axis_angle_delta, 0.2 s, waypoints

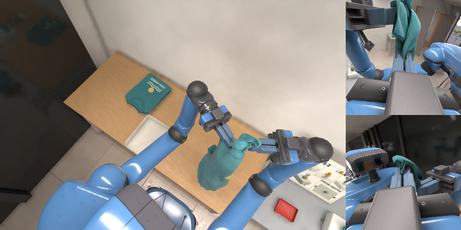R 416 -124 1819, -56 80 22, 82 57 0, 7. L 416 -73 1746, -47 -88 0, -88 47 0, 7. Base. Camera 149 -31 2388, 34 24 -91, 57 -82 0

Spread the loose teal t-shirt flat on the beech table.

right position: 0.0 -0.1 0.0; rotation: 0.06 -0.08 -0.99 0.3; gripper: 4.7
left position: 0.0 -0.1 0.0; rotation: 0.50 0.70 -0.51 0.2; gripper: 0.6
base: 0.0 -0.1 0.0
